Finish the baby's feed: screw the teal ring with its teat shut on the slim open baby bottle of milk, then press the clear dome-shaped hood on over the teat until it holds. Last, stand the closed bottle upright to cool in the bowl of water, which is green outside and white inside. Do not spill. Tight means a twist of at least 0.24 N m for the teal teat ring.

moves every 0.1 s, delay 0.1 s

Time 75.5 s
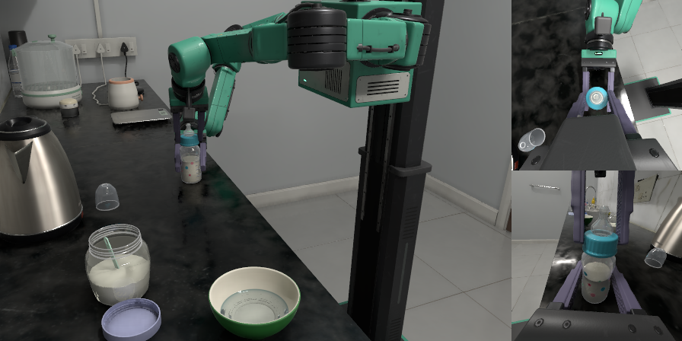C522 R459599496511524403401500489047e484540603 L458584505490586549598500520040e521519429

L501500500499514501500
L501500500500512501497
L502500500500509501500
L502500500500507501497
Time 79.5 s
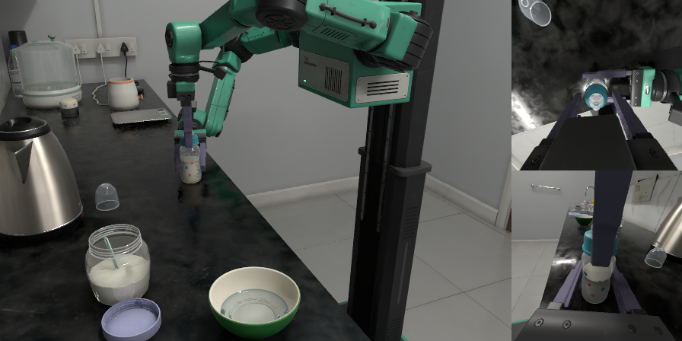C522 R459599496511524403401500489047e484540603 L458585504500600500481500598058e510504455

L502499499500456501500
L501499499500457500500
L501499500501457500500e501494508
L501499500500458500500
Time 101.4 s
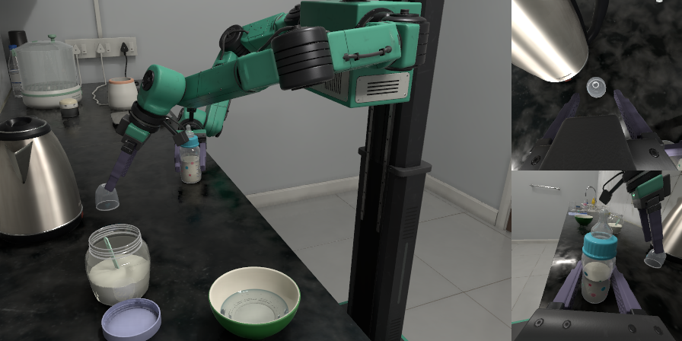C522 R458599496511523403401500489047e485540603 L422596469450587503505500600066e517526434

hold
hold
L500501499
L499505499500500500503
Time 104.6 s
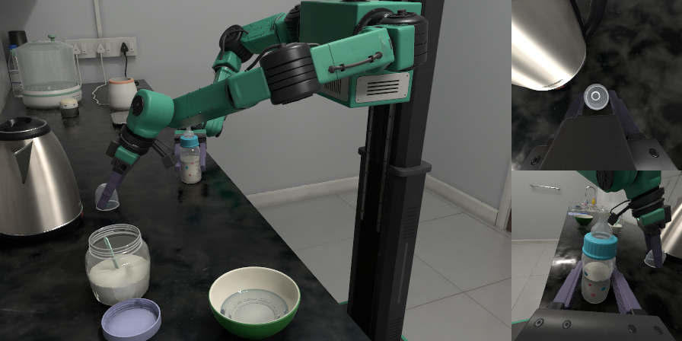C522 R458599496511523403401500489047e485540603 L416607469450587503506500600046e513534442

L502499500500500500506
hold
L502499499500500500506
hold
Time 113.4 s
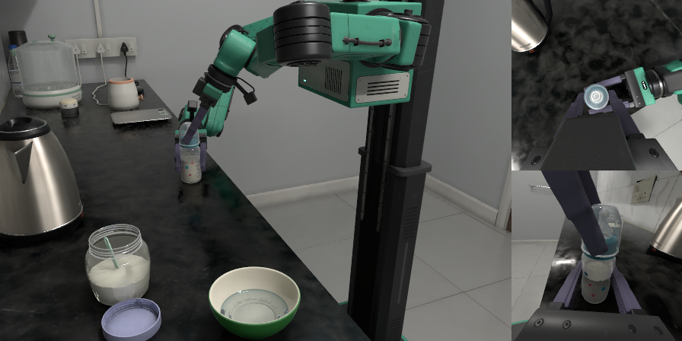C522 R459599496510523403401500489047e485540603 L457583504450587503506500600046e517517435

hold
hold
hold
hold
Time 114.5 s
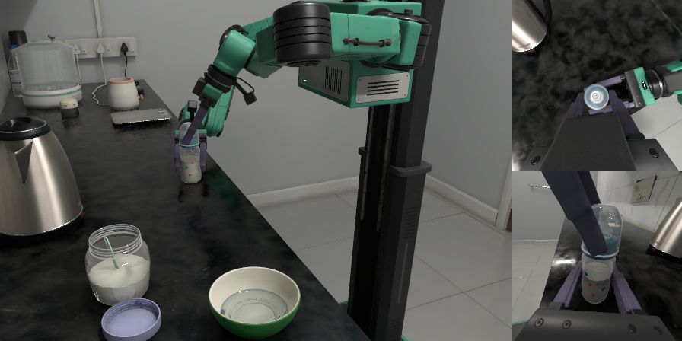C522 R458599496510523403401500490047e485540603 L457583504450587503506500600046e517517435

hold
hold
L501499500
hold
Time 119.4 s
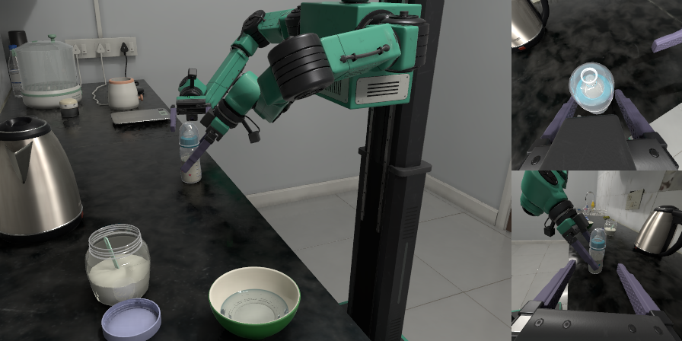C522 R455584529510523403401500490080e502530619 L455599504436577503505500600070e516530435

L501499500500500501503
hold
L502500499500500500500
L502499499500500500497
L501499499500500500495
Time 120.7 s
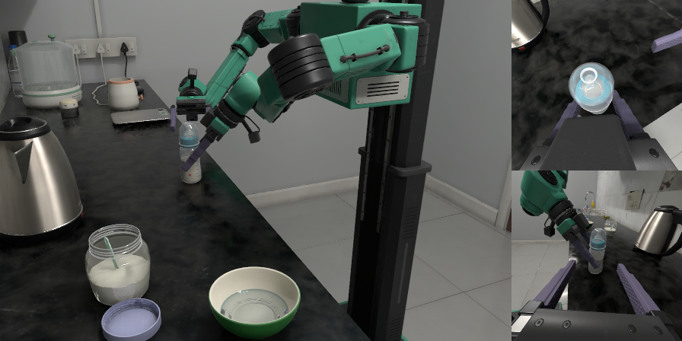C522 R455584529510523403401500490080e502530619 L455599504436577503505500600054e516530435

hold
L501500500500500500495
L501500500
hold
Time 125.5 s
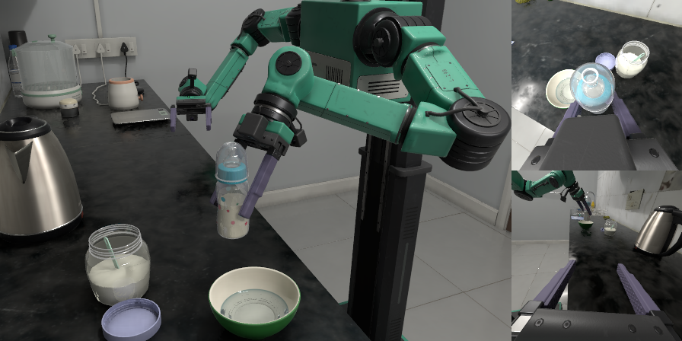C522 R455584529510523403401500490080e501529619 L487577399460577450422500562048e581553417

L510503469499494500500
L510505471500495500500
L509505473500497500500
L509505476500498500500
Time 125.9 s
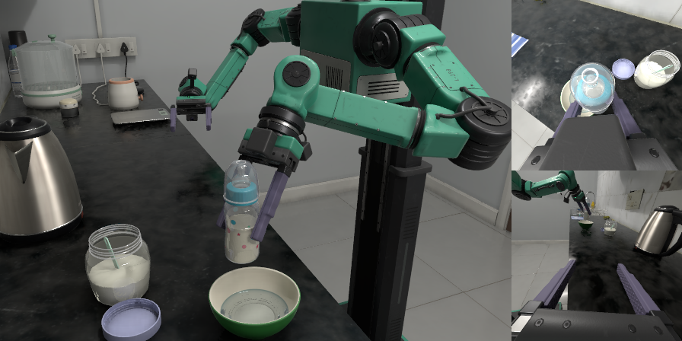C522 R455584528510523403401500490080e501529619 L491580385464577447417500556048e584552418

L509504478
L507503482
L505503486
L504502491
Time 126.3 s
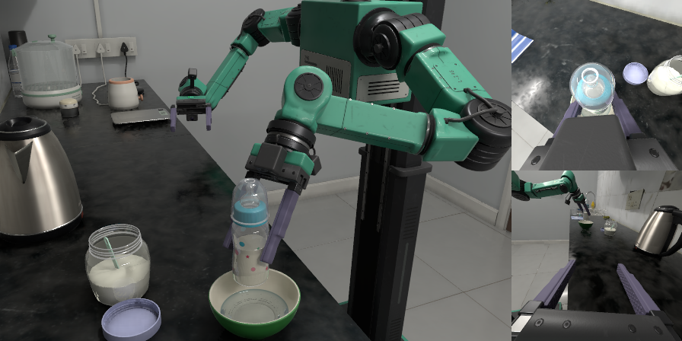C522 R455584528510523403401500490080e501529619 L494582376465577447416500555048e586553419

L503501494
hold
hold
hold
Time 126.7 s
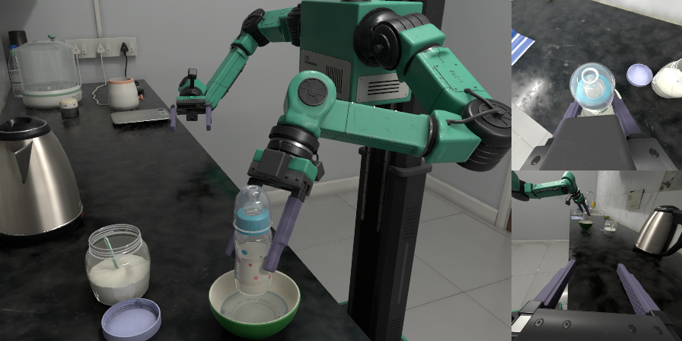C522 R455584528510523403401500490080e501529619 L495582374465577447416500555048e587554420

hold
hold
L501499502
hold
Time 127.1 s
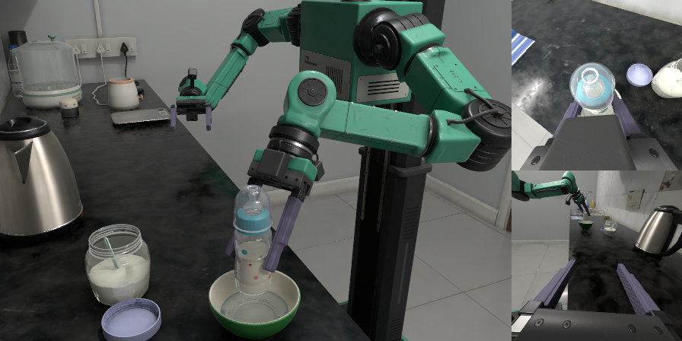C522 R455584528510523403401500490080e501529619 L495582374465577447416500555048e587554420

hold
hold
L501500500
L502501500
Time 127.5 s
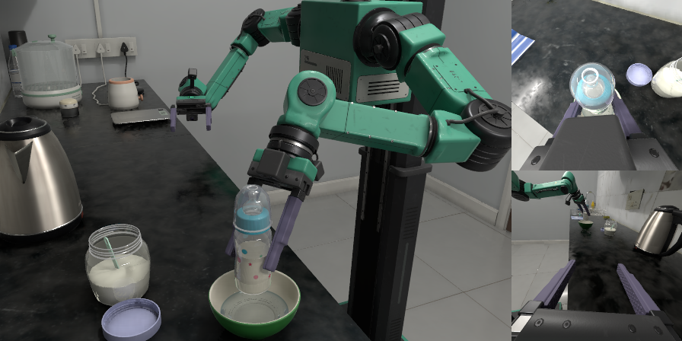C522 R455584528510523403401500490080e501529619 L495583374465577447416500555048e587554420

L503502501
L503503501
L502504501
L501506501
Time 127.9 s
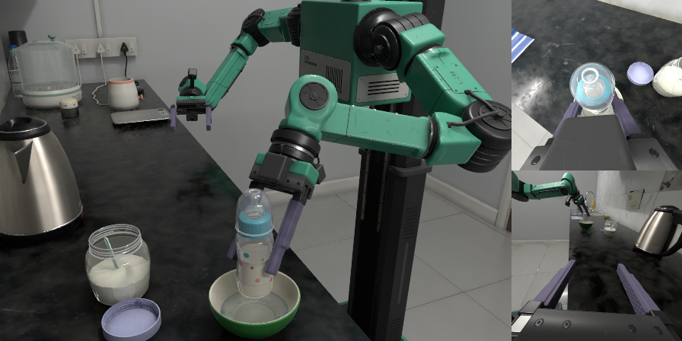C522 R455584528510523403401500490080e501529619 L496584374465577446416500555048e587554420

L501506500
L502505500
L502504500
L502504500
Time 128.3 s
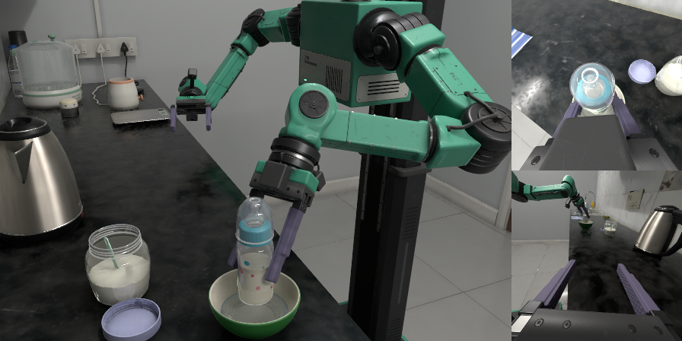C522 R455584528510523403401500490080e501529619 L496587374465577447416500555048e588555421

L501505501
L500505502
L500504501
L501504501
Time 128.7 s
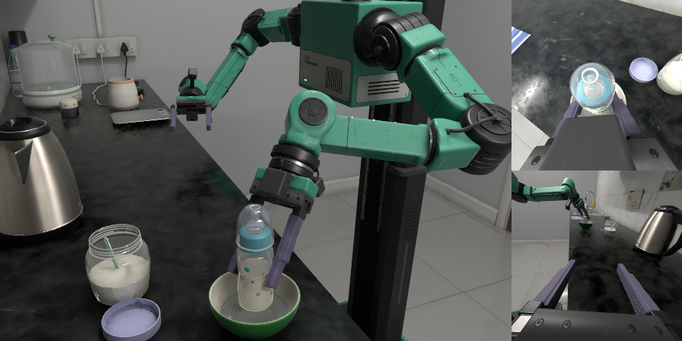C522 R455584528510523403401500490080e501529619 L496590374465577447416500555048e588556422

L501504501
L501505501
L501505500
L501504500e501499499
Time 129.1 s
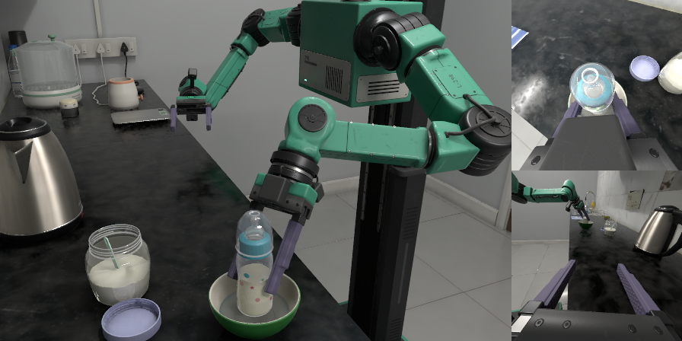C522 R455584528510523403401500490080e501529619 L495592374465577447416500555048e588557422

L501503500
L501502500
L501501501
L501501501
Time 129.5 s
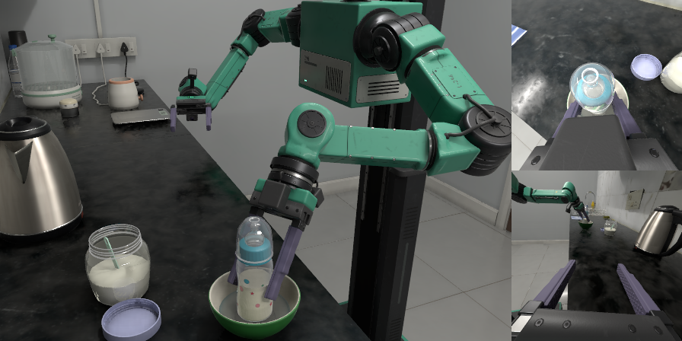C522 R455584528510523403401500490080e501530619 L495594374465577447416500555048e588557422

hold
L501500500
L501501501
L502501501
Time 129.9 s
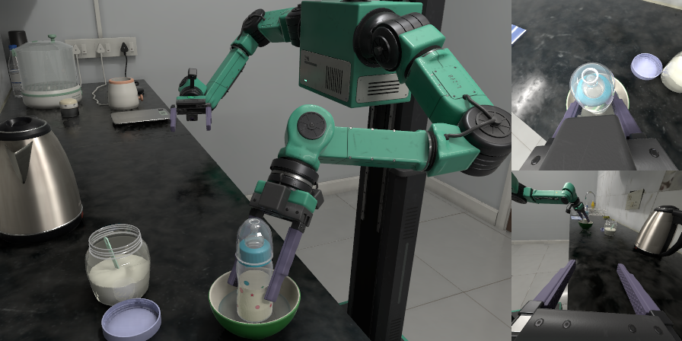C522 R455584528510523403401500490080e501530619 L495595374465577447416500555048e588557422

hold
L501500501
L501501501
hold
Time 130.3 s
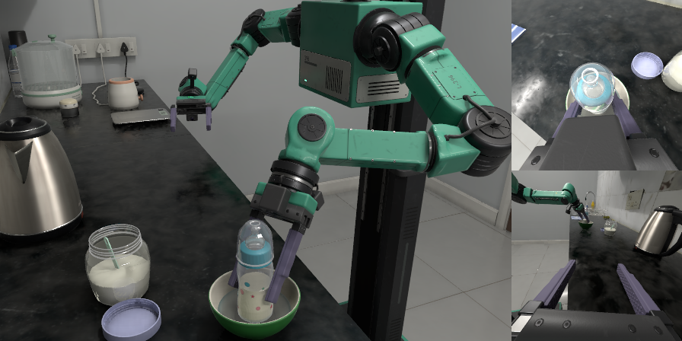C522 R455584528510523403401500490080e501530619 L496595374465577446416500555048e589557422

L501500500
L500500500
L500501500
hold
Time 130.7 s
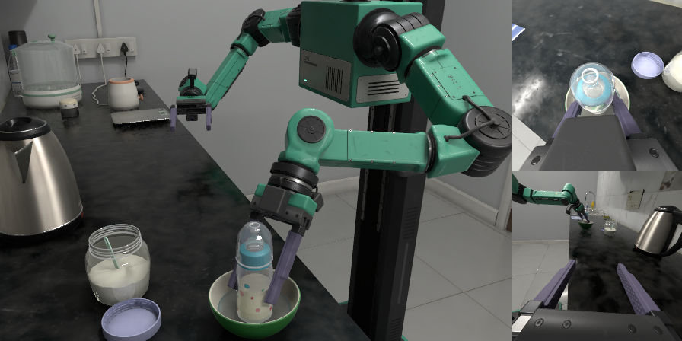C522 R455584528510523403401500490080e501530619 L495596374465577446416500555048e588557422

L501500501
L501500501
L501501501
hold
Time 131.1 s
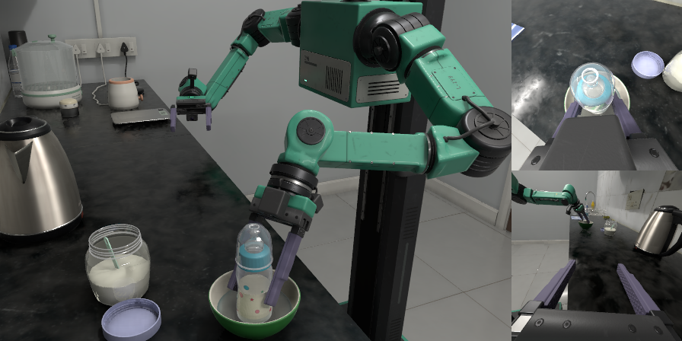C522 R455584528510523403401500490080e501530619 L495596374465577447416500555048e588558423

L502500500
L502500500
L501500501
L501500501
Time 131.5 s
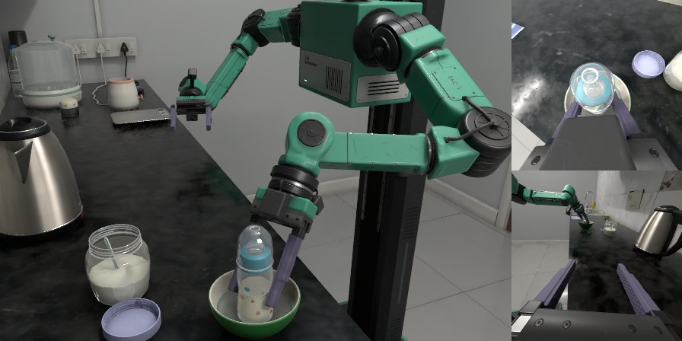C522 R455584528510523403401500490080e501530619 L496597374465577447416500555048e589558423

L501500501
L501501500
hold
L501499500
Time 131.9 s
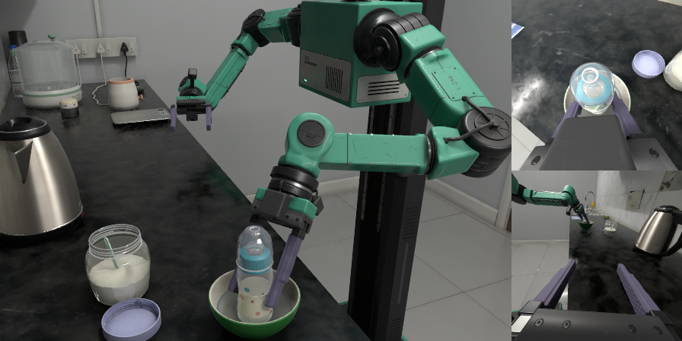C522 R455584529510523403401500490080e501530619 L496597374465577446416500555048e588558423

hold
hold
hold
hold
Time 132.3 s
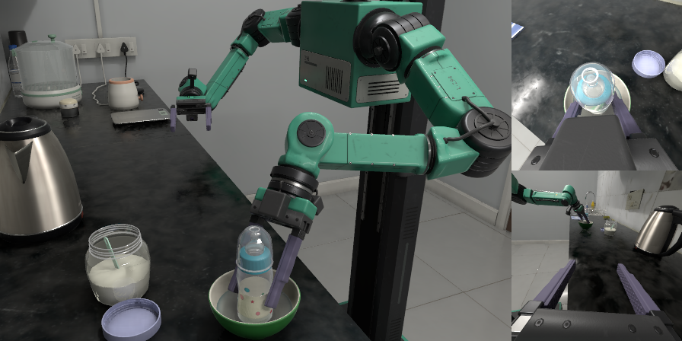C522 R455584528510523403401500490080e501530619 L495597374465577447416500555048e588558423

hold
L501499500500500500519
hold
hold
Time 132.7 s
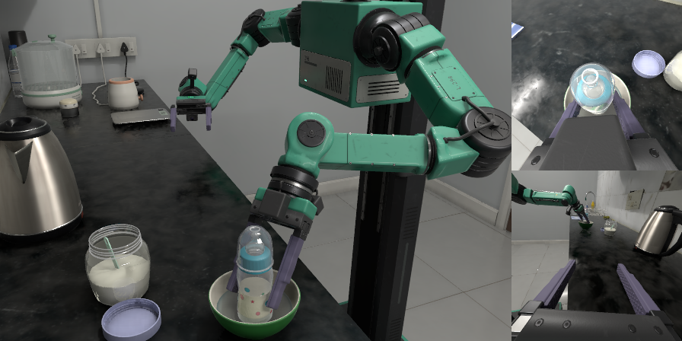C522 R455584528510523403401500490080e501530619 L495597374465577447416500555067e588558423

hold
hold
hold
L502496502
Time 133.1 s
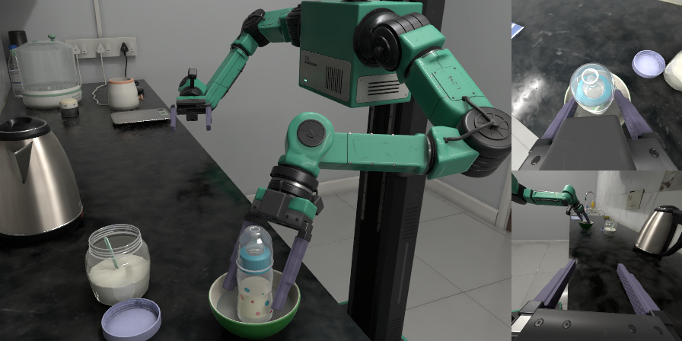C522 R455584529510523403401500490080e501530619 L496597374465577447416500555067e588558423

L504492505
L506488508
L508483510
L509480512
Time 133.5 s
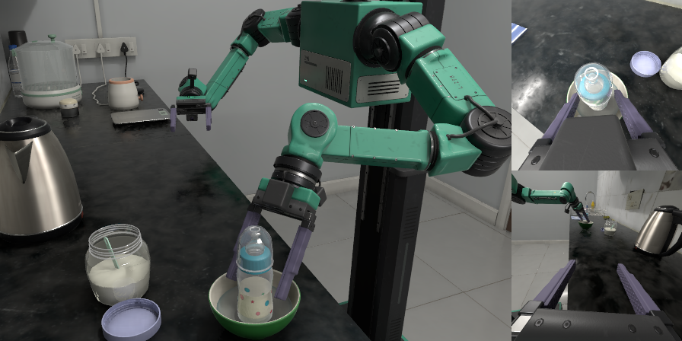C522 R455584528510523403401500490080e501530619 L497593377465577447416500555067e590558423

L510478513
L509476513
L508475513499500500504
L508475512
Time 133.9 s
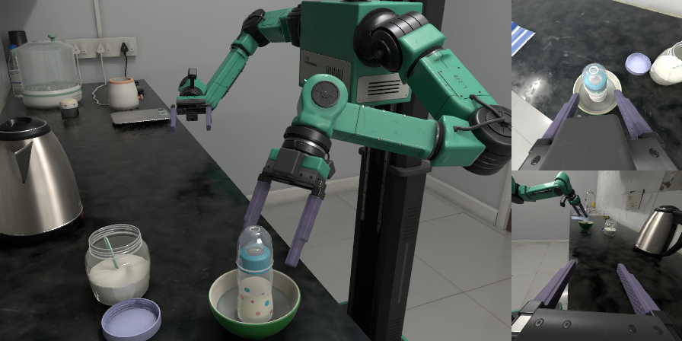C522 R455584529510523403401500490080e501530619 L501584382464577446416500555067e592558424

L508474510500499500504
L507473509
L507473509500500500503e497493494
L506474507
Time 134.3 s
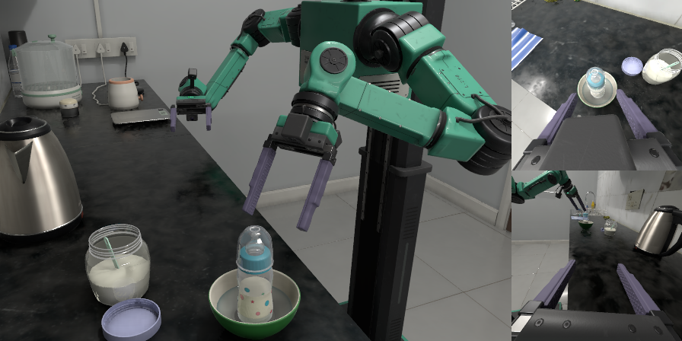C522 R455584529510523403401500490080e501530619 L504572387465576446416500555079e592557424

L505477506
L503482504
L503489503
hold
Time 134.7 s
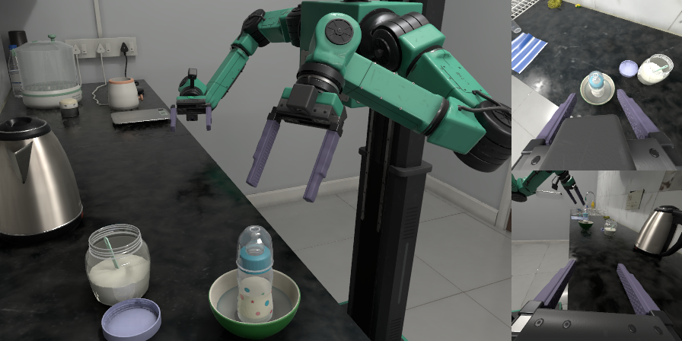C522 R455584529510523403401500490080e501530619 L505564389464576446416500555078e591555422

L501498500
L501499500
hold
hold
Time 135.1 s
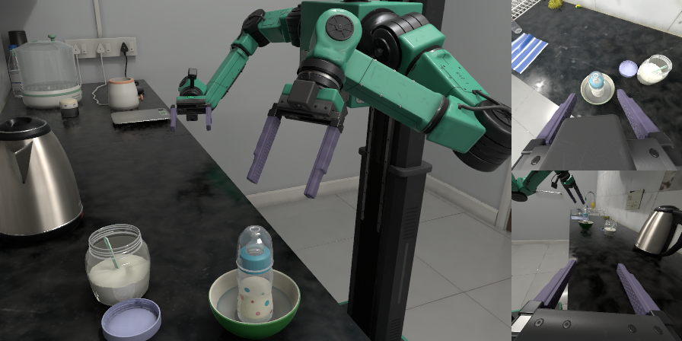C522 R455584529510523403401500490080e501530619 L505563389465576446416500555078e590555422

hold
hold
hold
hold
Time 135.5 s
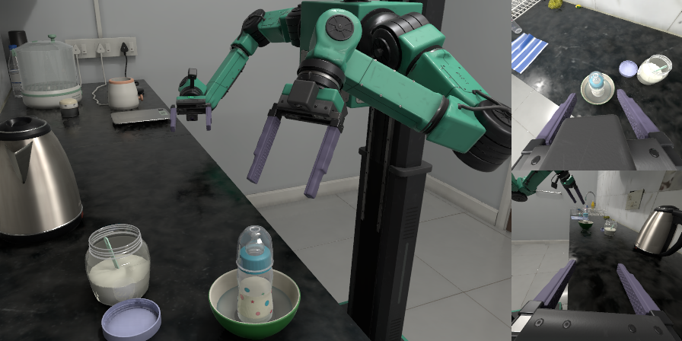C522 R455584529510523403401500490080e501530619 L505563389465576446416500555078e590555422

hold
hold
hold
hold
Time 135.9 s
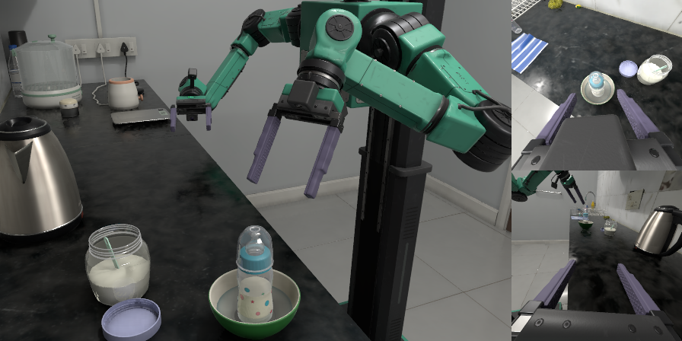C522 R455584529510523403401500490080e501530619 L505563389465576446416500555078e590555422

done
